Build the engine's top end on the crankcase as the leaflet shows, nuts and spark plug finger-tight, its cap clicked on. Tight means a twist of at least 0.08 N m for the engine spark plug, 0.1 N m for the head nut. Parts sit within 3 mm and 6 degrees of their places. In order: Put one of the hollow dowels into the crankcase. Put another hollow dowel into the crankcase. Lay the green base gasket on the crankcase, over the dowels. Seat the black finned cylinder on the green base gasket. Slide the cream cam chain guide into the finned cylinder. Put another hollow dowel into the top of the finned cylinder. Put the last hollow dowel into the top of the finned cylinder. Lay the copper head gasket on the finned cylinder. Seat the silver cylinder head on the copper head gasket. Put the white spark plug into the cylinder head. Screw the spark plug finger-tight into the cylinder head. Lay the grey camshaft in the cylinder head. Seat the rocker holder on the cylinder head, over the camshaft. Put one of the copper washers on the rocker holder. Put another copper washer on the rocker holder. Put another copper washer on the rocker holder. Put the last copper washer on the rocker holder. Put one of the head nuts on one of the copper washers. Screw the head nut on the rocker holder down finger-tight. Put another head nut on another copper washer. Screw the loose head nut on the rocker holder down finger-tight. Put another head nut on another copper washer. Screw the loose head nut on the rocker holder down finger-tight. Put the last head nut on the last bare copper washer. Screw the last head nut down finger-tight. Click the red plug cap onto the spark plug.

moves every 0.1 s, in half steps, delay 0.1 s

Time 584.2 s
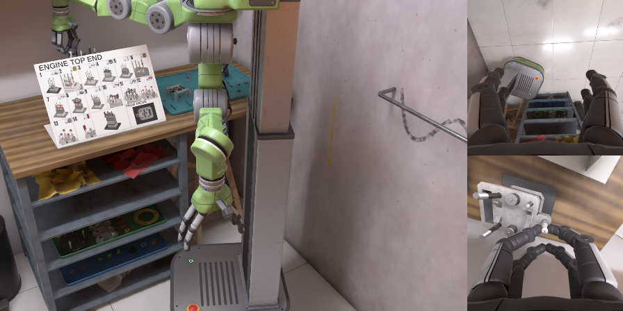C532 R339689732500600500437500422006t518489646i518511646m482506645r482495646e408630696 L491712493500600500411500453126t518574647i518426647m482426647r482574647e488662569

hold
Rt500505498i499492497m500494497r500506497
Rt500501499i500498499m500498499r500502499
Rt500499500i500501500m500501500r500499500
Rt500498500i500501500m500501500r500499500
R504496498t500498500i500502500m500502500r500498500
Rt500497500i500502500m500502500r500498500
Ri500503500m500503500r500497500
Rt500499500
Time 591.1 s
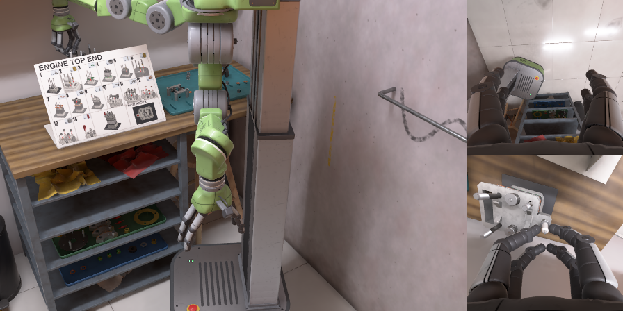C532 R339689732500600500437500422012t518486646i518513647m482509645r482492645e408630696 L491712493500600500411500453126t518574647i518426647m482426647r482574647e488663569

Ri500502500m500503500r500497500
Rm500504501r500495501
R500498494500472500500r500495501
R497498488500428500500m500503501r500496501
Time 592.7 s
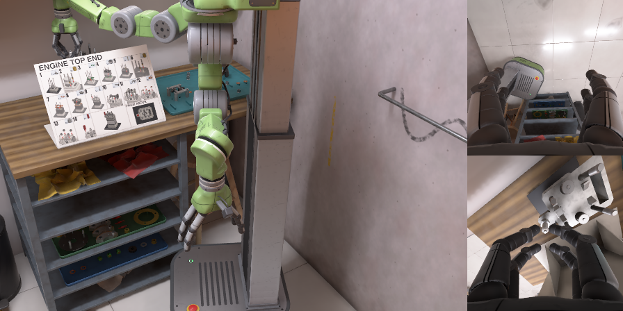C532 R343689724500600500599500512014t518485646i518515646m482515646r482485646e411645691 L491712493500600500411500453126t518574647i518426647m482426647r482574647e488663569

hold
R502498498500500500500
hold
Rt501504500i500495500m500495500r500504500
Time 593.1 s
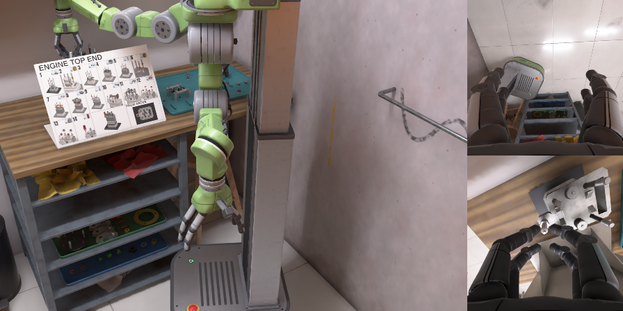C532 R344689724500600500598500521015t518485646i518515646m482515646r482485646e411646692 L491712493500600500411500453126t518574647i518426647m482426647r482574647e488663569

hold
Rt500504500i500495500m500495500r500504500
Rt500505500i500498500m500495500r500504500
Rt500499500i500500499m500495500r500504500
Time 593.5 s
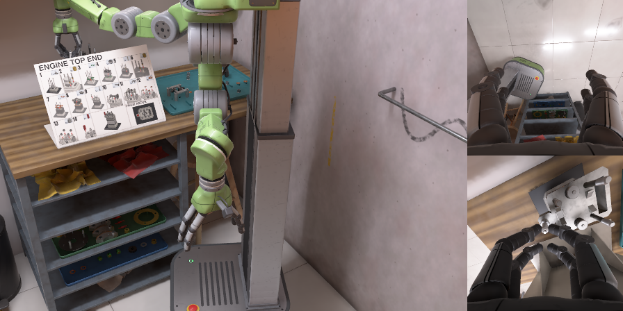C532 R344689724500600500598500521008t518488647i518512647m482510647r482489646e411646692 L491712493500600500411500453126t518574647i518426647m482426647r482574647e488663569

Rt500499500m500495500r500504500
Rm500496500r500505500
Rt500501500m500499500r500502500
R498498498500528500500t500508497i500491497m500491496r500508496
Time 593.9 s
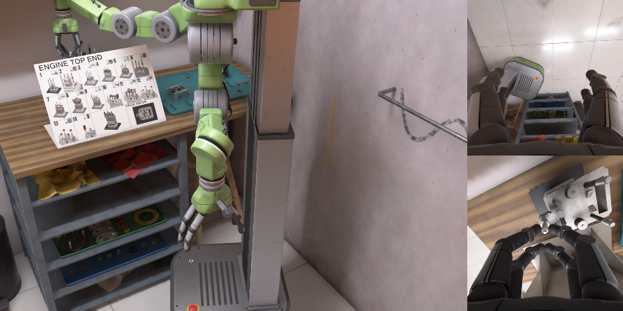C532 R344689724500600500598500521010t518487647i518513646m482506647r482492647e411646692 L491712493500600500411500453126t518574647i518426647m482426647r482574647e488663569

R492498500500572500500t500514494i500482492m500482490r500517491e492486502
R486498501500602500500t500517492i500477489m500477487r500522488e488480503
R486498503500612500500
R488496507500612500500
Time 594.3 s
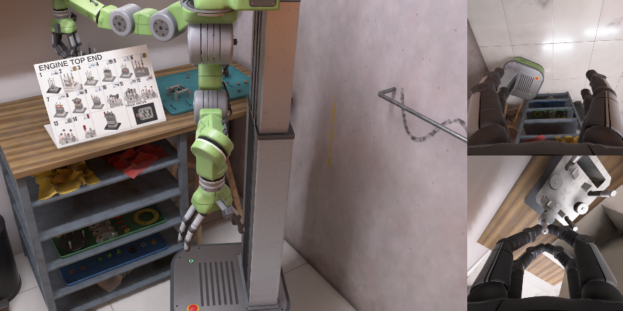C532 R341690724501600500594499467005t518490646i518511646m482505646r482494646e410643692 L491712493500600500411500453126t518574647i518426647m482426647r482574647e488663569

R490496509502612502500
R493496512502612502500
R495496514502612502500
R499498516500610500500
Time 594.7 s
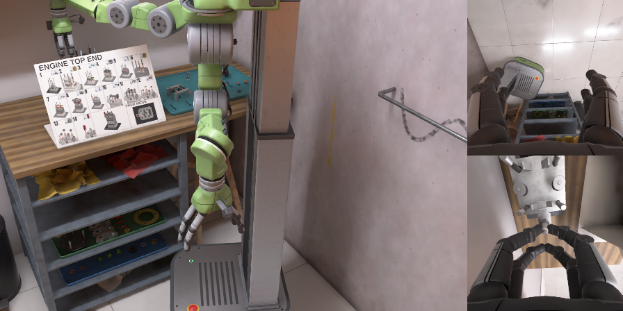C532 R339690727500600500540500408004t518490646i518510646m482505646r482494646e408637693 L491712493500600500411500453126t518574647i518426647m482426647r482574647e488663569

R503496516500612500500
R505496514500612500500e502480508
R509496514502612500500
R510496508500582502500
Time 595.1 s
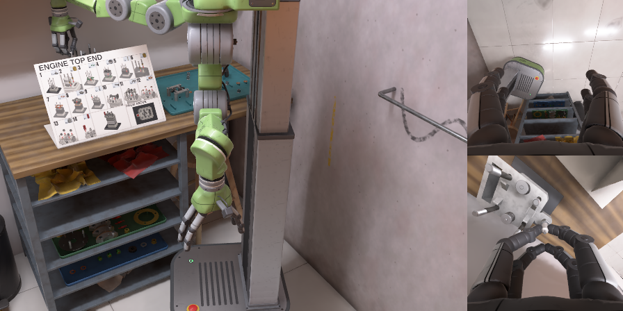C532 R339690731500600500460500408004t518490646i518510646m482505646r482494646e407631695 L491712493500600500411500453126t518574647i518426647m482426647r482574647e488663569

R506496502500538502500
R504498498500510500500
hold
Rt500514493i500480490m500480488r500519489
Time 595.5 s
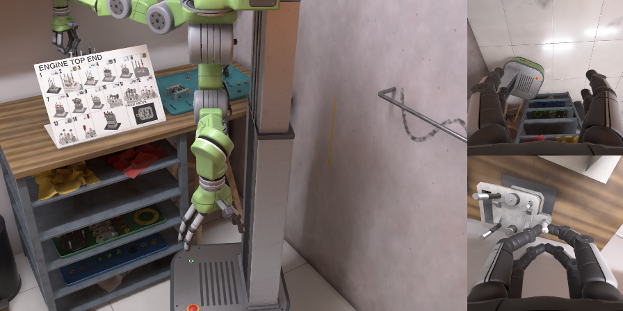C532 R339690732500600500437500423004t518490646i518510646m482505646r482494646e408629696 L491712493500600500411500453126t518574647i518426647m482426647r482574647e488663569

Rt500507497i500490496m500490495r500510495
Rt500499500i500500501m500500501r500500501
Ri500501500m500501500r500499500
Rt500499500i500502500m500501500r500499500
Rt500499499i500502499m500502499r500498499
Rt500497499i500503499m500503499r500497499
Rt500496500i500503500r500497500
Rt500497500i500502500m500504500r500496500
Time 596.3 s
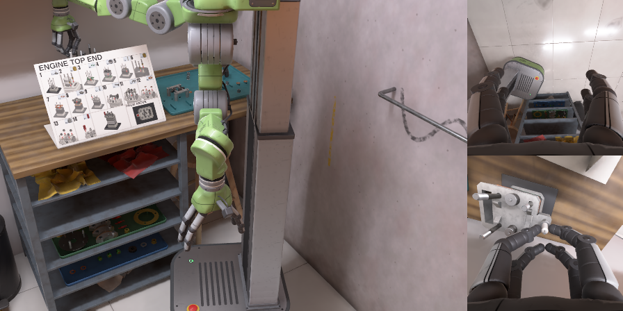C532 R339690732500600500437500422011t518487646i518513646m482508646r482491646e408629696 L491712493500600500411500453126t518574647i518426647m482426647r482574647e488663569

Rt500500501i500500501m500506501r500495501
Ri500500501m500506501
R500496496500472500500
R497496490500428500500t501500500r500498500
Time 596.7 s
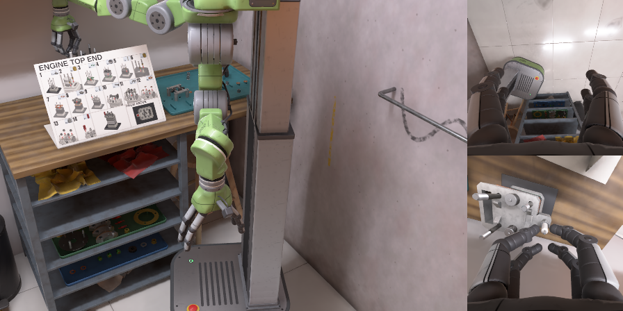C532 R339690732500600500437500422014t518485647i518515646m482513646r482486646e408629696 L491712493500600500411500453126t518574647i518426647m482426647r482574647e488663569

R497498484500398500500t500499500r500499500
R499498480500388500500
R503498478500388500500
R507498480500388500500
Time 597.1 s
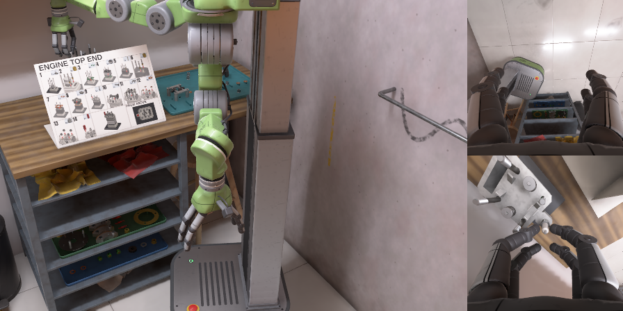C532 R338690729500600500497500400015t518484647i518515647m482515647r482485646e407632695 L491712493500600500411500453126t518574647i518426647m482426647r482574647e488663569

R511498483500388500500
R513498485500388500500
R515498487500390500500
R516498491500390500500
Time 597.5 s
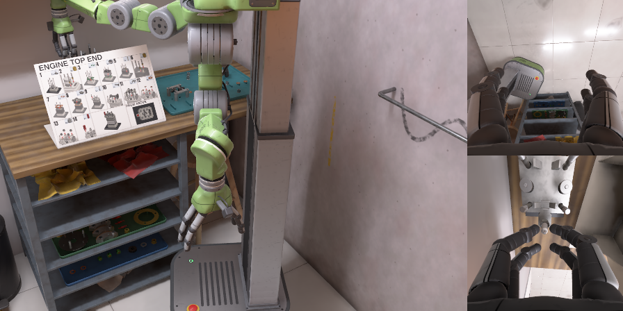C532 R340690726500600500571500430015t518484647i518515647m482515647r482485646e409639692 L491712493500600500411500453126t518574647i518426647m482426647r482574647e488663569

R518498493500388500500
R520498497500388498500
R518498499500416498500i500502500
R510500501500462500500
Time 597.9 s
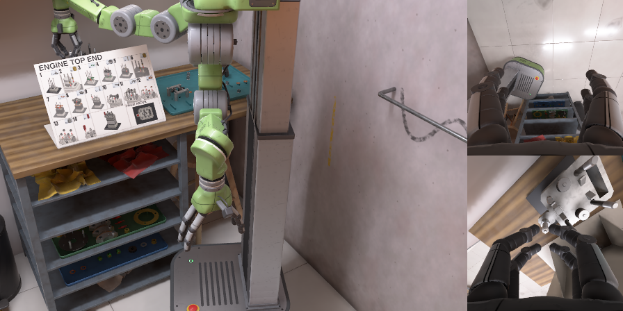C532 R343689724500600501600500504014t518484647i518514646m482515647r482485646e411644691 L491712493500600500411500453126t518574647i518426647m482426647r482574647e488663569

R504498500500492500500
hold
Rt500501500m500499500
Rt500506500i500496500m500495500r500504500
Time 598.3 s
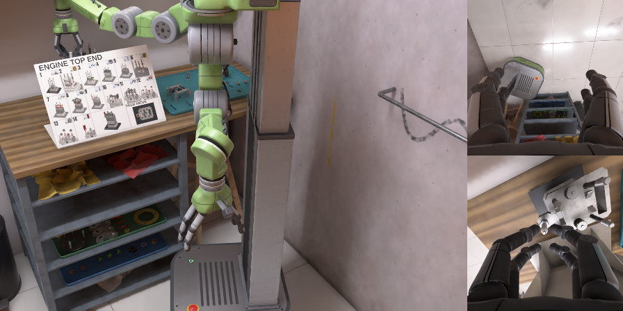C532 R344690724500600500598500521016t518484647i518516646m482515647r482485646e411645692 L491712493500600500411500453126t518574647i518426647m482426647r482574647e488663569

hold
Rt500506500i500495500m500495500r500504500
Rt500501499i500495500m500494499r500505500
Ri500499500m500494500
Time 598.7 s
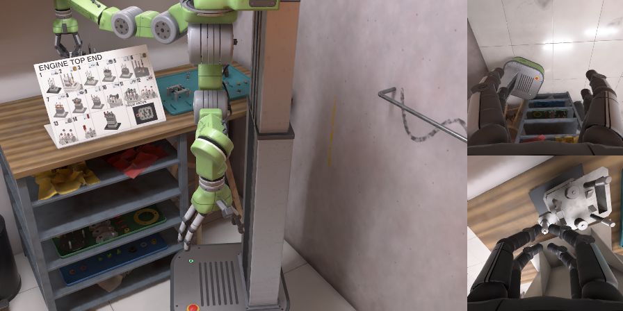C532 R344690724500600500598500521008t518489648i518512647m482510647r482489646e411645692 L491712493500600500411500453126t518574647i518426647m482426647r482574647e488663569

Rm500495500r500505500
R502498498i500501499m500496500r500505500
Rt500504499i500494498m500496498r500504498
R498498498500528500500t500510496i500485494m500487493r500512494
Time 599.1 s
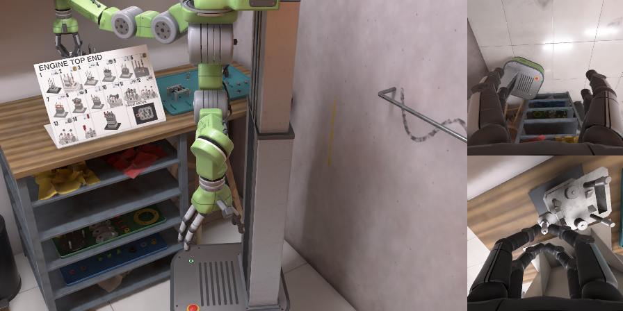C532 R344690724500600500598499521009t518488647i518512647m482506647r482492647e411645692 L491712493500600500411500453126t518574647i518426647m482426647r482574647e488663569

R492496498500572502500t500515493i500477489m500479488r500520488e492490500
R486496499500602502500t500516492i500477489m500479488r500521488e490482501
R486498503500610500500t501516492m500479488e488476503
R486496507500612500500
